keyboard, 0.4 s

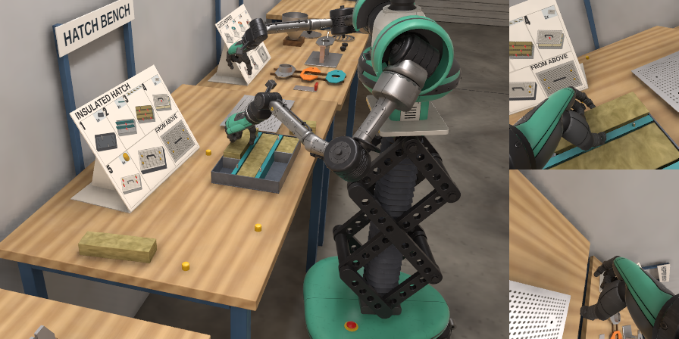R -45 694 2057, 15 92 35, -83 -7 55, 44, tips 15 6 125, 15 87 125, 6 44 74, -10 40 66, -22 39 59. L -32 776 1611, 9 93 34, 96 1 -27, 32, tips 15 -14 124, 16 -78 125, 6 -45 63, -10 -43 56, -22 -42 51. Base. Camera 831, 1 48 88, 100 -1 0

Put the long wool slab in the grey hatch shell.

L> z2 thumb -1 24 4 index -2 -24 4
